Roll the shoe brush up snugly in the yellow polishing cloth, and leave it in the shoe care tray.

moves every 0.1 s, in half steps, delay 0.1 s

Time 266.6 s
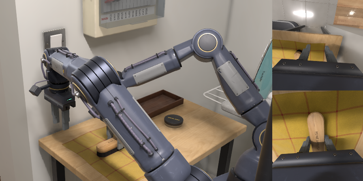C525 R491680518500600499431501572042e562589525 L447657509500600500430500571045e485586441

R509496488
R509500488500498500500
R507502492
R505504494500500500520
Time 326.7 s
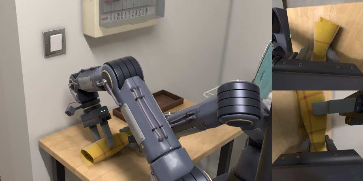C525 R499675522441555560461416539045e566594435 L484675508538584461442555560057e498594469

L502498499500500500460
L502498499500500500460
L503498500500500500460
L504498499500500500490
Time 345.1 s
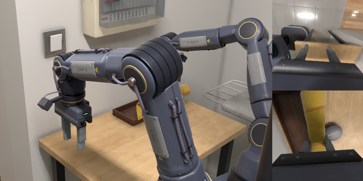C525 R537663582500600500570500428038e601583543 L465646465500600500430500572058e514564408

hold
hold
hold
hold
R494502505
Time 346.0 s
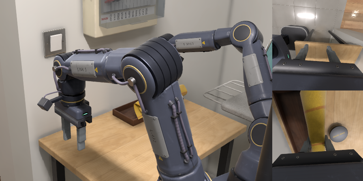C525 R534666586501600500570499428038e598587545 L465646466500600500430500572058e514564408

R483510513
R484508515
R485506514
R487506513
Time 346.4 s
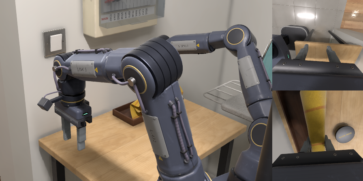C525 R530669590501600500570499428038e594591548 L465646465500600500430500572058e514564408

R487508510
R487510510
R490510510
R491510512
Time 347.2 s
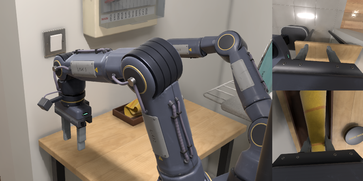C525 R525674595501600500570500428038e588597551 L465646465500600500430500572058e514564408

R494510505
R494508505
R494508505
R495506504
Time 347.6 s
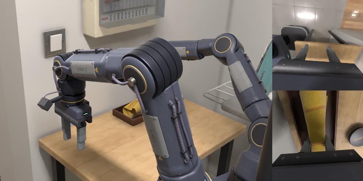C525 R523676596501600500570499428038e586600552 L465646465500600500430500572058e514564408

R497506502
R498506501
R500504500
hold
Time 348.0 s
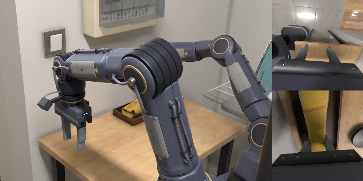C525 R522678597501600500570500428038e585602553 L465646465500600500430500572058e514564408

hold
hold
R502500499e495498496
R503502498
R502502496
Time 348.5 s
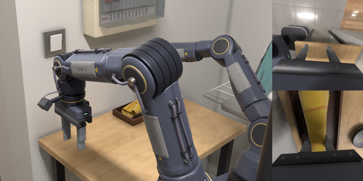C525 R522678597500600500570500428038e584602553 L465646465500600500430500572058e514564408

R502504496
hold
hold
hold
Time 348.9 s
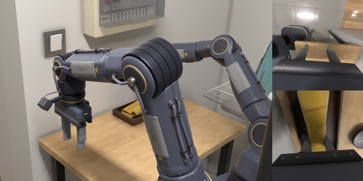C525 R522680597501600500570500428038e584601553 L465646465500600500430501572058e514564408

hold
hold
R502498499
R503500500500500500519
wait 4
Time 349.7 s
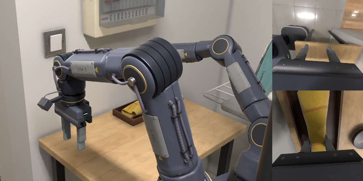C525 R523680597501600500570500428038e584601553 L465646465500600500430500572058e514564408

hold
R500496497
R502486499
R502474499
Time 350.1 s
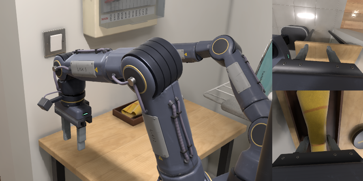C525 R523680597501600500570499428057e584601553 L465646465500600500430500572058e514564408

R502466499
R502468496
R501470494e506498501
R502472496e507502502
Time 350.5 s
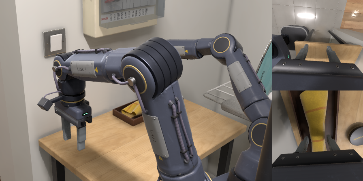C525 R523674597501600500570500428057e585600552 L465646465500600500430500572058e514564408

R502474499e503500500
R503474498
R510476493
R516478485
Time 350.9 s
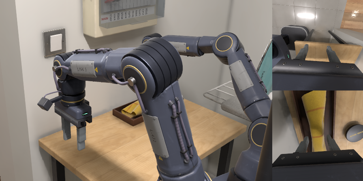C525 R523668596500600500570500428057e586599552 L465646465500600500430500572058e514564408

R522478476
R527478469
R530478467
R530476467500500500540
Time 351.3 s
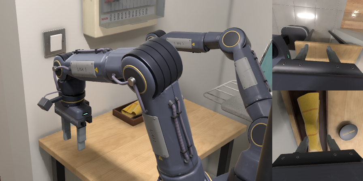C525 R527664592501600500570500428057e592593549 L465646465500600500430501572058e514564408

R530476467500500500540
R532476466500500500540
R534476466500500500540
R536474465500500500538
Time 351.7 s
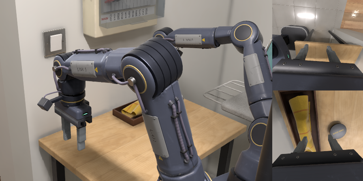C525 R533659585500600501570500428072e600586545 L465646465500600500430501572058e514564408

R538474461
R542474456
R542474456
R542472453
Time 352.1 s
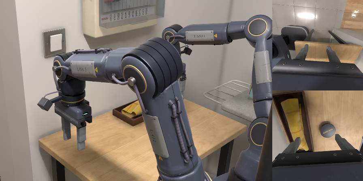C525 R541654577500600501570500428110e608579539 L465646465500600500430501572058e514564409

R544472452
R545470450
R545470450
R544472452
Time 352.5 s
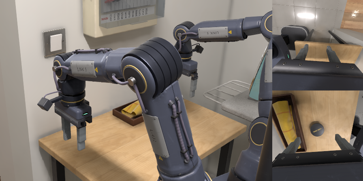C525 R550648567500600501570500428110e617573529 L465646465500600500430501572058e514564409

R528482468
hold
R502498499497500500500
hold
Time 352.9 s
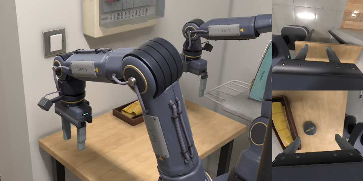C525 R556644560500600501570500428110e623569522 L465646465500600500430500572058e514564409

R502498499
hold
hold
hold
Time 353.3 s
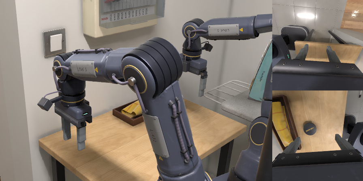C525 R556644560500600500570500428110e623570522 L465646465500600500430500572058e514564409

hold
hold
hold
hold
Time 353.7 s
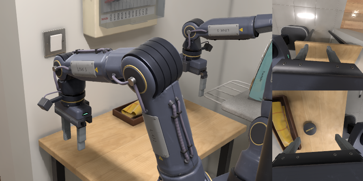C525 R556644560500600500570500428110e623570522 L465646465500600500430500572058e514564409

hold
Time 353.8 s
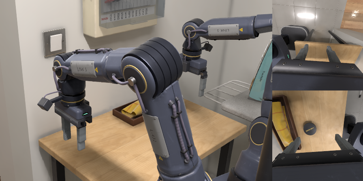C525 R556644560500600500570500428110e623570522 L465646465500600500430500572058e514564409

hold
hold
hold
hold
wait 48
done
